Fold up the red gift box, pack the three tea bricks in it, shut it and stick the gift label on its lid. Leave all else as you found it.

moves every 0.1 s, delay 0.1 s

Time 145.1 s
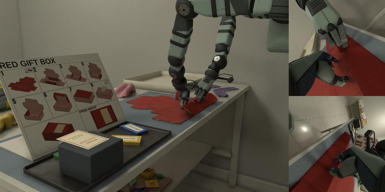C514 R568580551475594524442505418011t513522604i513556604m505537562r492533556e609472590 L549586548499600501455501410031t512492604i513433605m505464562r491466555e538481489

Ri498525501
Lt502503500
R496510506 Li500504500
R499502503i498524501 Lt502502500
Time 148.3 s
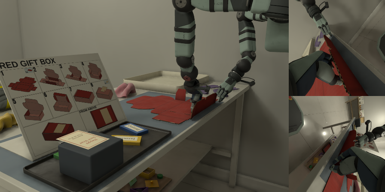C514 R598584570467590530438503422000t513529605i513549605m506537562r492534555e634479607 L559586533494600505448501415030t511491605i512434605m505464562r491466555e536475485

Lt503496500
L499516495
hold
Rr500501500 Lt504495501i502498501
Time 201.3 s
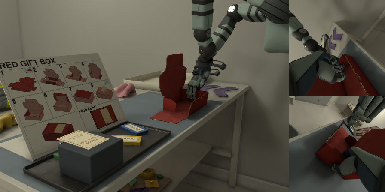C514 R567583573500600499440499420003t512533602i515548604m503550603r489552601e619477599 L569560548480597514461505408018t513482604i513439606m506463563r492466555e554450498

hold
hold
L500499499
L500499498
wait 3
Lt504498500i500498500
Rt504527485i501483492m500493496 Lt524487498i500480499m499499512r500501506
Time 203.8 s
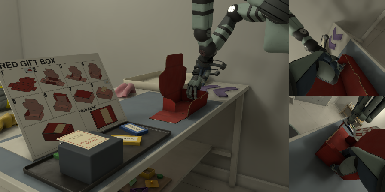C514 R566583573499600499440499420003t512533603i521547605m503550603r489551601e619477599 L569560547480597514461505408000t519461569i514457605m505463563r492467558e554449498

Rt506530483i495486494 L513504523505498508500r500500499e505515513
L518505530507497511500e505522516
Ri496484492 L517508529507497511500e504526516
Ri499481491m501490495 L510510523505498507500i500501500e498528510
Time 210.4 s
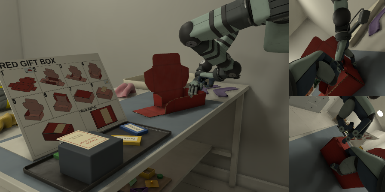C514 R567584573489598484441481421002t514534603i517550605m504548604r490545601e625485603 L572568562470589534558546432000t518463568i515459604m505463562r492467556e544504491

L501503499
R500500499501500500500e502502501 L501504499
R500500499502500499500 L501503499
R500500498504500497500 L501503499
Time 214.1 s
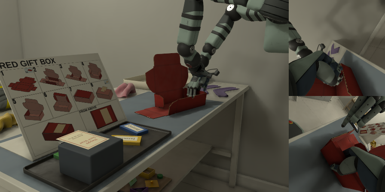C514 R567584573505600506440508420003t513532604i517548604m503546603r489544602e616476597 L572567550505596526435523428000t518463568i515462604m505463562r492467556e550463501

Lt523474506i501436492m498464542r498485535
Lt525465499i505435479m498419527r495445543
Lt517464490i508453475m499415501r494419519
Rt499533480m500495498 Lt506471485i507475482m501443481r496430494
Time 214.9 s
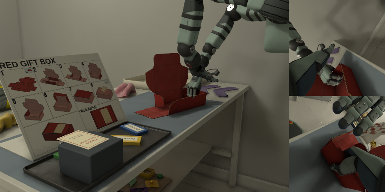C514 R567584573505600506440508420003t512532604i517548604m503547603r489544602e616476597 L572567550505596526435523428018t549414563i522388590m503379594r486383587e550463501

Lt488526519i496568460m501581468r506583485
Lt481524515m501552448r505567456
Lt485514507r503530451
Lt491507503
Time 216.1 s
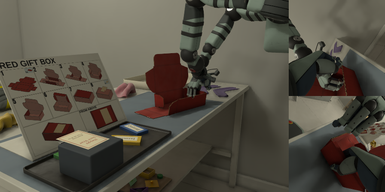C514 R567584573505600506440508420003t512532604i517549604m503547603r489544602e616476597 L575570558504594533442529424000t530445586i517465554m505466554r491468549e550469503

L500508508e497514499
L498507506e499509500
L498504504
hold
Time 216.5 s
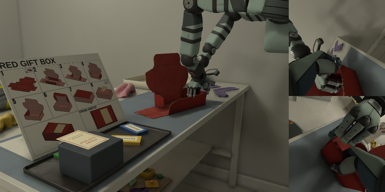C514 R567584573505600506440508420003t512532604i517548604m503547603r489544602e616476597 L575574561504594534443530424000t529445585i517465554m505466554r491468549e549475502

hold
L502502497498500499500
L503504496497500498500
L502505497
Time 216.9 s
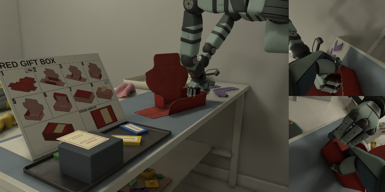C514 R567584573505600506440508420003t512532604i517549604m503547603r489544602e616476597 L575575561505594533443530423000t529445585i517465554m505466554r491468549e549475502

L501505498
L500505498
L500505499
L500505500
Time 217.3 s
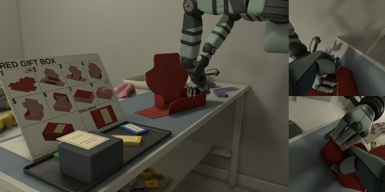C514 R567584573505600506440508420003t512532604i517549604m503547603r489544602e616476597 L575577561506595532444529423000t529445585i517465554m505466554r491468549e549477502

L500505500
L499503500
L499504500
hold
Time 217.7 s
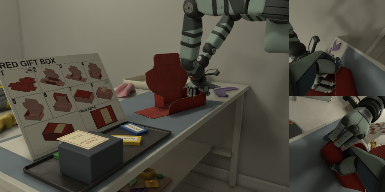C514 R567584573505600506440508420003t512532604i517549604m503547603r489544602e616476597 L575578561506594532444530423000t529445585i517465554m505466553r491468549e549479503

hold
L498506499
R500501499501499500500t499531483i499481491m501496499 L498508499m500500502
R500501499502499499500t497525487i499484493m501498500 L497509499
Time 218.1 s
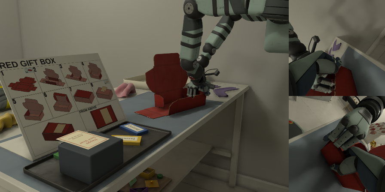C514 R567584573505600507440508420003t512532604i517549604m503547603r489544602e616476597 L575578561506594533444530423000t529445585i517465554m505466552r491468549e549479503

R500502499503500497500t497518492i500489496m501499500r500499499 L497511499
R500502499504500497500t499506498i501496499m500499500 L497513498m499500503
R499502499504500497500t501501500i502499500r500499500 L497514498
R500503499503499497500 L497514498m500500504
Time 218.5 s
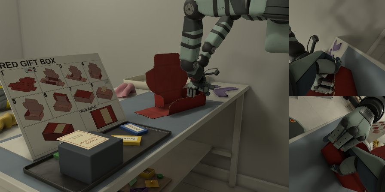C514 R567584572508599511440514421005t512530604i517549604m504548604r489544601e614475596 L575578561506594534444531424000t529445585i517465554m504466552r491468549e549480502

R500502500
R500501501501500499500 Lm500501505
R500501501 L498514499
Rt500504499m499499499 Lm500501505
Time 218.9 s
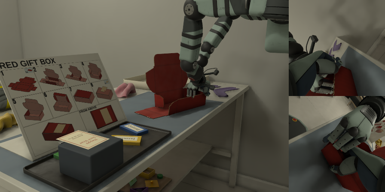C514 R567585572510598514441517421007t512529605i517549604m503547604r489544602e613475594 L575578561506594534444532424000t529445585i517465554m504466552r491468549e549480502

Rt501505499
Rt501506498
Ri501498499m500499499
Rt501509498i501499500m501501501r500501500
Rt503522491i500491497m501497499 L498515499m501500505
Rt505534482i499483493m501492497 L498516499
Rt506537478i499480490m501490495
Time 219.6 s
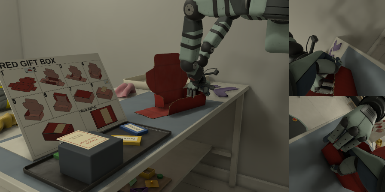C514 R567585572510598514441518421005t512531604i518550605m503547604r489545602e612475594 L575578561506594535444532424000t529445585i517465554m504466552r491468549e549481502

Rm501490495 Lm500500506
Ri498480490r501499500
Rm501489495
hold
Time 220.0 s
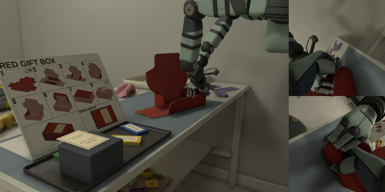C514 R567585572510598514441517421003t513532604i518549604m504547604r490545602e613475594 L575578561506594535444532424000t529445585i517465554m505467553r491468549e548481502

hold
Lm499500506
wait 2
L498512500m500500506
Rt502528485i497485493m499491495 L498507500
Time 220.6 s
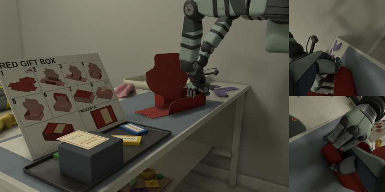C514 R567585573510598514441517421003t514532604i520549604m505547604r490545602e613475594 L575578561506594535444532424000t529445585i517465554m504467553r491468549e548481502

Rt500510496i499495498m499497498 L499502501
R501500499t500499500i501500500m500501500r500501500 L500497501
R501499499i501501500 L500493500
L501490500m501499500
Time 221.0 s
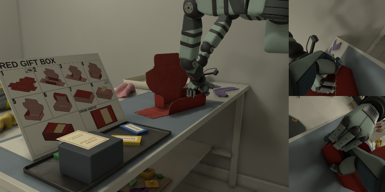C514 R567585573510599514441517421006t514529605i520550604m505547604r490545602e613474594 L574578562506594532444530423000t529446585i517465554m504467558r491468549e549479503

Rt500501500m501501501r500501500 L501491499t499499500m500500496
R501498499t500499499i501502500m501503500r500503500 L501495498
Rt500493499i500507500m500508500r500508500 Lm500500497
Rt499492499i500509500m499507500r500508500
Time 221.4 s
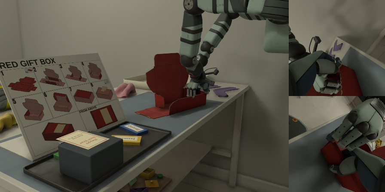C514 R567584573510598514441517421010t514528605i520552605m506550605r490547602e613474594 L575575561506595532444529423000t529445585i517465554m504467555r491468549e549475503

Rt498493500i498509501m498505501r500508500
R501500499t498498501i497507501
Rt499501500i498502500
Ri499495500
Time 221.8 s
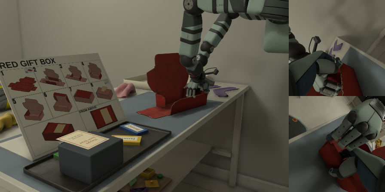C514 R567584573510598514441517421026t513521605i518563605m504556605r490556602e613474594 L574575561506595532444529423000t529445585i517465554m505466554r491468549e549475503

Rt500504500i500493500r500499500
Rt500501500i500491500r500495500
R500501499t500502500i500499500m499499500
Rt501513496i500494498m500496498
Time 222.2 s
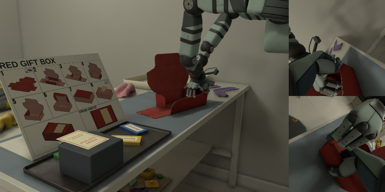C514 R567584573510598514441517421022t513522605i518557606m504556606r490555602e613474594 L575575561506595532444529423000t529445585i517465554m505466554r491468549e549475503

R500501499t503527490i500488496m500492497
R501501499t505537481i499480492m500489495
R501501499t504528485i499481492
Ri499478491m500489496r499498500
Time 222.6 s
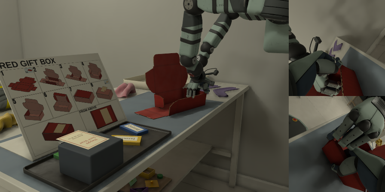C514 R567585573510599514441517421004t513535601i517553604m503551603r490551602e613474594 L575575561506595532444529423000t529445585i517465554m505466554r491468549e549475503

Rt503523487
Rt503524486i499478490m501489496r500497500
Rt503526485r500497500
hold
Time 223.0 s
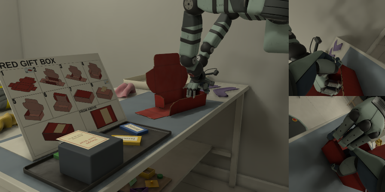C514 R567585573510599514441517421003t514534602i519552604m503549604r489549602e613474594 L575575561506595532444529423000t529445585i517465554m505466554r491468549e549475502

hold
L501503498498500499500
L502506498497500498500
L502508498498500498500
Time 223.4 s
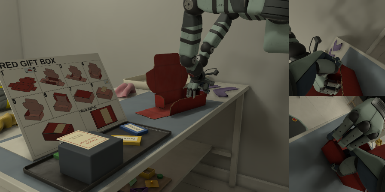C514 R567585573510599514441517421003t514534602i519551604m503549604r489548602e613474594 L575575561506595531444529423000t529445585i517465553m505466554r491468549e549476503

R501499499t502520490i498485494m501493497 L501509499t500501501
Rt500507497i499495498m500497499 L499508499t500502502
R501498499t500499500i500501500m499500500r500501500 L499503500
Rm500501500 L500501499
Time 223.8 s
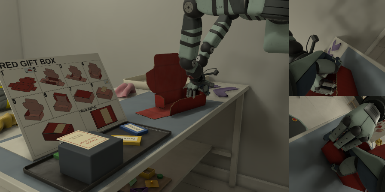C514 R567585573510599514441517421005t514533602i519552605m503550604r489548602e613474594 L575578561508595529444529422000t530445585i518464553m505466554r491468549e549478503

Ri501500500r500502500 Lt499501501
Rt501500500i501500500m500501500
Rt500499500i500501500r500502500 Lt498501501
Rm500501499
Rt500499499
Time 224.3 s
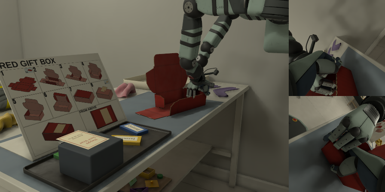C514 R567585573510598514441517421009t514531603i520555605m503552605r489550602e613474594 L575578561508595530444529422000t529445586i518465553m505466554r491468549e549478503

Rt500500499i500500499
Lm500500499
Rt499495502i498500500m500502501r500503500
Rt500500501i498497500m500501501r501500500 L500504499
Rt500506499i498494499m500499500 L500507498t499500500
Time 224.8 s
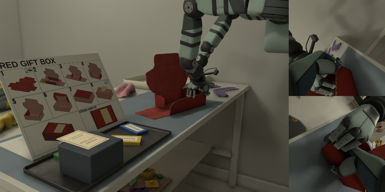C514 R567585573510598514441517421012t513530602i519556604m503553604r489551602e613474594 L575578561508595530444529422000t529446586i517465553m505466553r491468549e549478503

Rt501511496i499492498m501497499r500499500 L500510498
Rt499494502i500500501m500501501r500504500 L500512498t500499500m500501501
Rt499490502 L500513497
Rt499489503 L500514497t500499499
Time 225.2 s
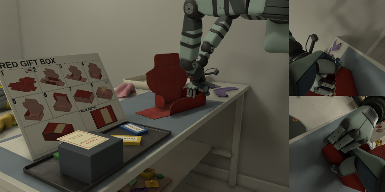C514 R567585572510598514441517421008t513532602i517553605m504552604r490552602e613474594 L575578562508595531444530423000t528446586i517465553m505466551r491468549e549480503

Rt500498501i500501500m500499500r500499500 Lt500499499m499501503
Rt501506499i500497499
Rt501515496i500492498m500496499 Lm500501504
Rt502520493i500488497m500495498r500497500
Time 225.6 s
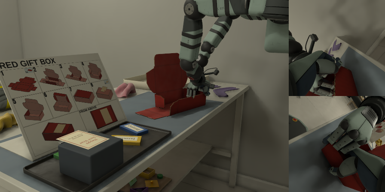C514 R567585572510598514441517421016t513525604i517555605m503553605r490554602e613474594 L575578562508595531444530423000t529446586i517465553m504466550r491468549e549480503

R500500500t501515494i500490497r500495500 Lm500501505
Rt499493502i500501500m500502501r499500500 Lm500501505
Rt499491502r500502500 Lm500501506
R500500500t499491503
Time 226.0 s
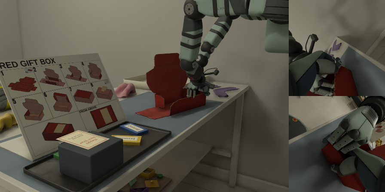C514 R567585572510598514441517421006t513532603i518552605m503551604r490550602e613474594 L575578562508595531444530423000t529446586i517465553m504466551r491468549e549480503

Rt500496501 Lm500501506
Rt500501500i500499501 Lm500500507
hold
Lm500500507
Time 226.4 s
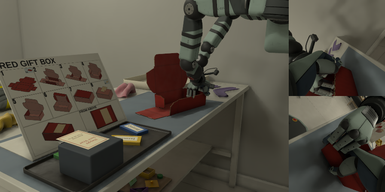C514 R567585572510598514441517421016t512525605i518553605m503553605r490553602e613474594 L575578562508595532444531423000t529445586i517465553m504467552r491468549e549480503

hold
R500501501 L499514497
R500501502i500498499
R500501502
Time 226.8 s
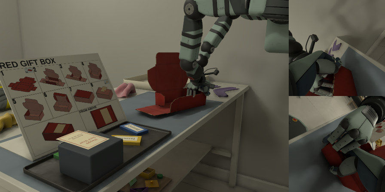C514 R567585572510598514441517421014t513526605i518553606m503553605r490553602e612474594 L575578562508594532444531423000t529445586i517465553m504467554r491468549e549480503

hold
Ri500499499 Lm500500503
hold
Rt500501500m500499500r500497500
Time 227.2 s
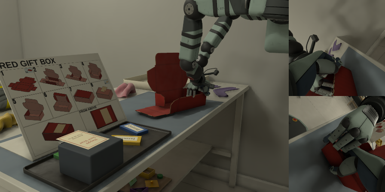C514 R567585572510598514441517421014t513526605i518552606m503553605r490553602e612475594 L575578561508594532444531423000t529445586i517465553m504467554r491468549e549480502

Rt501509498i500495499m500498499r500494500 Lm501500503
Rt502519493i499489497m500494498
Rt503528486i499483493m501492496
Rt502522489i499484494m501494497 Lm500501502
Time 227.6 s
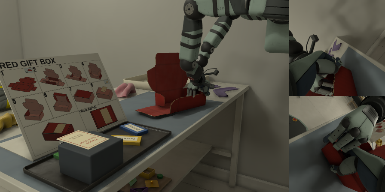C514 R567585573510598514441517421006t513532603i518551605m503550604r490548603e612475594 L575578562508594532444531423000t529445586i517465553m505466554r491468549e549480503

Rt501516493i500486495m500496498r500498500
Rm500496499
Rt501515494i499487495r500496498
Rt500513495i499489496m500497499 L500512497m499501504
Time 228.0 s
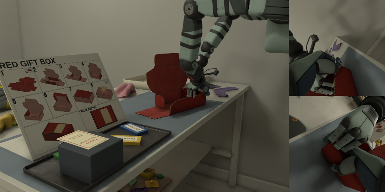C514 R567585573510599514441517421004t514533603i518551605m503549604r490547603e613475594 L575578562508594532444531423000t529445586i517465553m505466553r491468549e549480503

R500499501t500510496i499491497m500498499r500498499 L500508497
Rt500505498i500495499m500499500r500499500 L501504497
R500498501t500501500i501500500m501500500r500500501 L501501498m500500503
Rt500499500i500501500m500501500r500501500 L502498498
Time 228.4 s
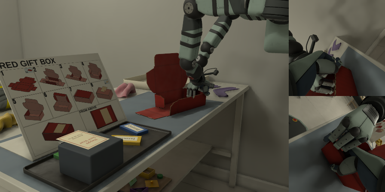C514 R567585573510599514441517421006t514532603i518552605m503550605r489546602e613474594 L575578561508595530444529422000t529445586i517465553m504467555r491468549e549479503

Rr500501500 L502497498m500500501
Ri500501500m500501500r500502500
Rt500500499m500502500r500502500 L501498499m500499498
Rt500496500i500505500m500505500r500505500 Lm500499497
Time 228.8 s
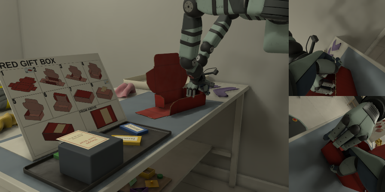C514 R567585573510598514441517421009t514530604i518554606m504551605r489548603e613474594 L575577561508595529444529422000t529445586i517465553m504467556r491468549e549478503

Rt499491500i500506499m500507500r500508499 L500499499
Rt499490500i499506499r500508500
Rt499494501r500506500
Rt499498501i499502500m500500501
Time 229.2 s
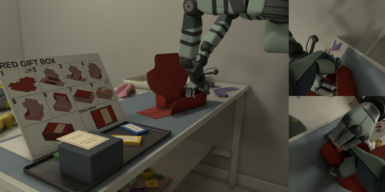C514 R567584573510599514441517421025t513521604i518560605m504558605r489556602e613474594 L575577561508595529444529422000t529445586i517465553m504466554r491468549e549477503

hold
Rt500501500i500499500
Ri500498501
R501500499i500497501
R501500498
hold
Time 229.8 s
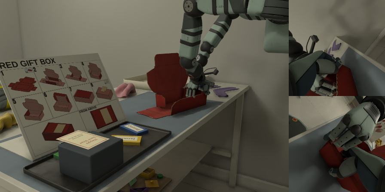C514 R567585573510598514441517421025t513521604i517560606m504558606r489558602e613474594 L575577561508595529444529422000t529445586i517465553m504466554r491468549e549477503

R501499498i501498499
hold
hold
Ri500498500 L502492497500498500500
L500485493500496500500
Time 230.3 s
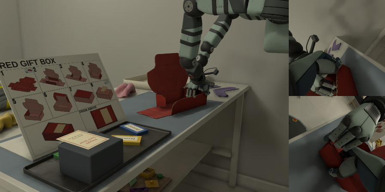C514 R567585573510598514441517421024t512521604i518558605m504557606r489558602e613474594 L575577561508595529444529422000t529445586i517465553m504466554r491468549e549477503

L486485483500496500500
L470489474
L457494471500501500500
Rt500501500 L450497473500503501500
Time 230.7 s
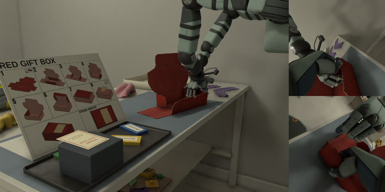C514 R567584573510599514441517421024t513520604i518558606m504557606r489558602e613474594 L569572555506595529448528419000t529445586i517465553m504466554r491468549e546471498

L446499479501506501500
L444500485501508501500
Rt500502500 L443502488500509502500
L445502488500509502500
